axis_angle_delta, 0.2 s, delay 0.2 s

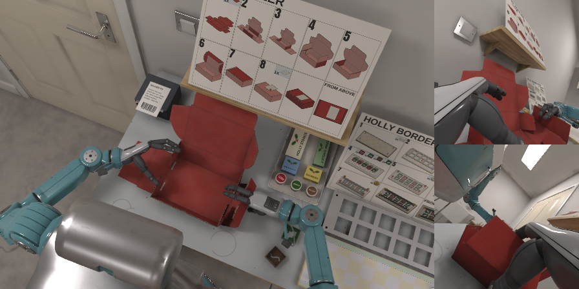R 397 -112 930, -2 71 -71, -2 71 71, 96, tips 16 -12 123, 21 104 125, 4 106 125. L 384 127 985, -6 -96 -28, -93 15 -34, 96, tips 15 12 123, 21 -106 124, 4 -106 125. Base. Camera 24 -215 2281, 35 17 -92, 44 -90 0

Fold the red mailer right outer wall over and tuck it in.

right position: 0.0 0.0 0.0; thumb: 0.0 0.0 0.1; index: 0.0 0.2 -0.1; middle: 0.0 -0.1 0.0
left position: -0.2 0.5 -1.8; rotation: -0.68 0.46 0.57 13.4; thumb: 0.0 0.0 0.0; index: 0.0 0.1 0.0; middle: 0.0 0.0 0.0
